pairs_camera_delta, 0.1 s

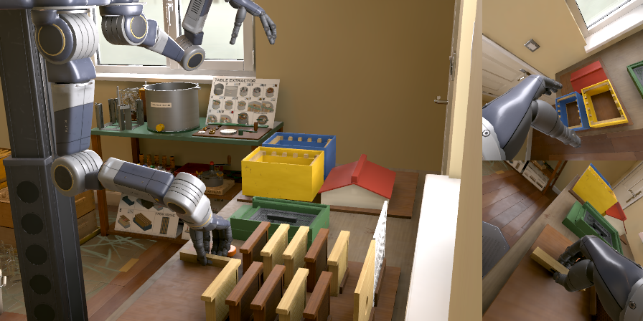R -80 221 1300, 4 94 35, 33 -34 88, 9, tips 15 33 124, 21 57 126, 3 57 125, -12 57 122, -28 53 109. L 33 -358 1681, 2 96 28, -100 -1 9, 96, tips 15 12 123, 21 -106 124, 4 -106 125, -13 -107 122, -28 -104 102. Base. Camera 605, -2 -96 -28

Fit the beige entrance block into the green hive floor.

R: position x=+0 y=-6 z=-2 grip=-9 thumb thumb_x=+0 thumb_y=+15 thumb_z=-5 index index_x=-1 index_y=-10 index_z=-4 middle middle_x=+0 middle_y=-4 middle_z=-2 ring ring_x=-1 ring_y=-2 ring_z=+0 little little_x=+0 little_y=+0 little_z=+0 | L: position x=+0 y=+0 z=+0 rotation rx=+0.0 ry=+0.0 rz=-0.1 | base forward=+0 left=+0 turn_left=+0.0
